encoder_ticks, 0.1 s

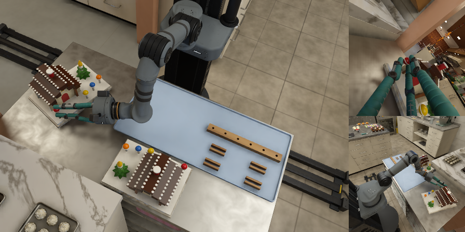R joints -19 18 58 104 -136 90 -136, 689 -221 81, 38 -92 -14, 8 -11 99, 22. Torso joints 654. Base. Camera 1060 332 1008, -50 -16 -85, -43 90 8
1837,2257,2712,3226,506,3077,501,22,654,0,0,2048

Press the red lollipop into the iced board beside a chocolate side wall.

1842,2255,2725,3222,501,3074,512,13,654,0,0,2048
